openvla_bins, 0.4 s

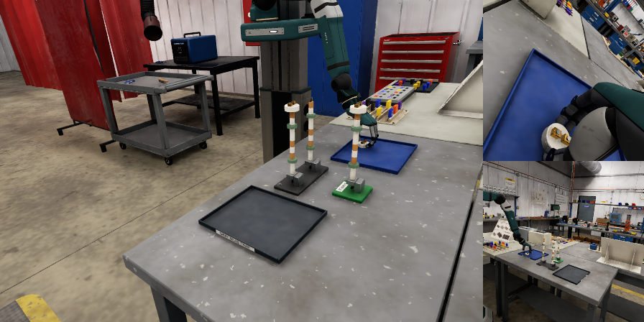R 460 -72 1160, 8 91 41, 50 32 -81, 34, tips 15 22 124, 21 71 125, 4 71 125. Base. Camera 473, -8 -91 -42

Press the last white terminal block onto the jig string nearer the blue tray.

127 118 123 128 128 128 52 128 129 128 127 128 128 128 128 128 128 128 128
